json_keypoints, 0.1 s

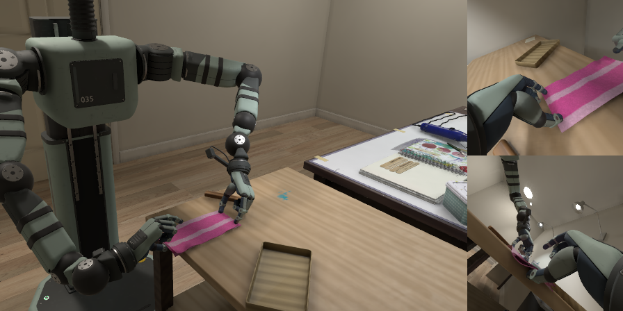R 508 -1 26, -1 90 -43, 0 43 90, 35, tips 13 7 105, 13 71 105, 5 36 62, -8 34 56. L 504 170 13, 0 -53 -85, -100 0 0, 32, tips 12 -9 104, 12 -70 105, 6 -36 62, -8 -34 55. Camera 1144 -387 544, -69 61 -39, 64 76 5
{"right": {"points": [509.4, -109.4, 77.5, 508.1, -12.8, 1.3, 508.2, 10.7, 50.6], "thumb": [12.8, 6.8, 104.7], "index": [12.9, 71.3, 105.4], "middle": [5.2, 36.5, 62.4], "ring": [-8.2, 33.5, 55.5]}, "left": {"points": [503.6, 233.4, 114.9, 477.8, 170.3, 12.8, 529.8, 170.5, 12.8], "thumb": [12.4, -8.5, 104.2], "index": [12.4, -69.8, 105.3], "middle": [5.5, -36.3, 62.1], "ring": [-8.1, -33.7, 55.2]}}

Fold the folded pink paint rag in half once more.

{"right": {"points": [509.5, -109.3, 77.4, 508.2, -11.1, 4.4, 508.3, 9.3, 47.1], "thumb": [12.8, 11.7, 104.7], "index": [12.9, 66.4, 105.4], "middle": [5.4, 36.5, 62.9], "ring": [-8.2, 33.5, 55.6]}, "left": {"points": [503.5, 233.6, 113.3, 477.5, 170.6, 11.2, 529.7, 170.9, 11.1], "thumb": [11.3, -9.0, 104.7], "index": [12.2, -70.7, 105.3], "middle": [5.4, -36.5, 61.6], "ring": [-8.2, -33.6, 55.2]}}
